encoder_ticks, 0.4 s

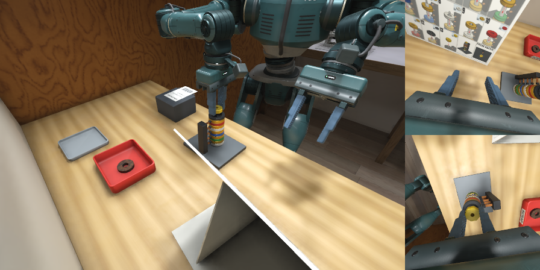R joints 88 25 -83 84 -92 96 166, 512 -99 145, 0 0 -100, 95 -30 0, 29. L joints 90 41 -85 99 68 -67 42, 586 130 184, 54 -20 -82, -34 -94 0, 60. Torso joints 355. Base. Camera 981 94 443, -70 -36 -62, -44 90 -3
3049,2337,1105,3005,996,3139,3935,29,3067,2509,1081,3171,2820,1282,2522,60,355,0,0,2048

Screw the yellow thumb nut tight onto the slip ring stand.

3048,2337,1104,3006,996,3137,3913,44,3067,2509,1081,3170,2820,1282,2522,60,355,0,0,2048
